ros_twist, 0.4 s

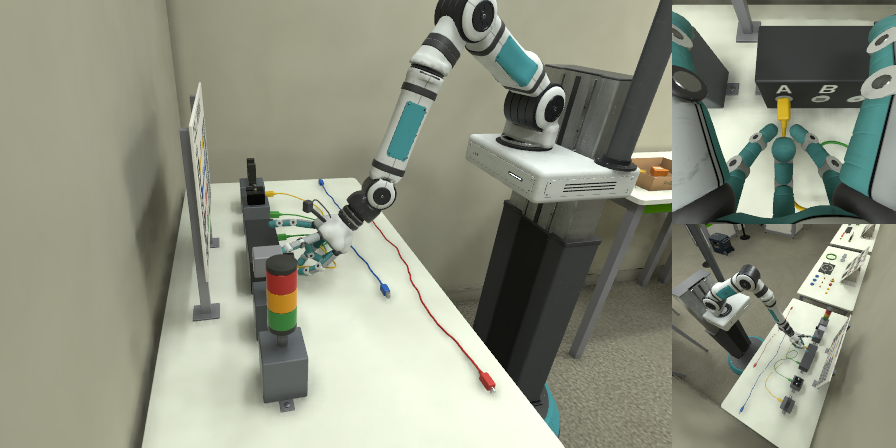R 692 127 53, 71 0 -71, -57 -59 -57, 88, tips 0 -119 127, 111 -36 130, 9 13 148, 12 -17 93, -15 -5 148. Base. Camera 838 958 597, -23 -86 -46, -97 24 5

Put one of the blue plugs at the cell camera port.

twist: {linear: {x: 0.001, y: 0.000, z: -0.001}, angular: {x: 0.00, y: 0.00, z: 0.00}}
gripper: {position: 0.093}
thumb: {thumb_x: 0.000, thumb_y: 0.000, thumb_z: 0.000}
index: {index_x: 0.000, index_y: 0.000, index_z: 0.000}
middle: {middle_x: 0.008, middle_y: 0.010, middle_z: 0.000}
ring: {ring_x: 0.000, ring_y: 0.000, ring_z: 0.000}
little: {little_x: -0.017, little_y: -0.002, little_z: 0.001}
cmd_vel: {linear: {x: 0.000, y: 0.000}, angular: {z: 0.000}}
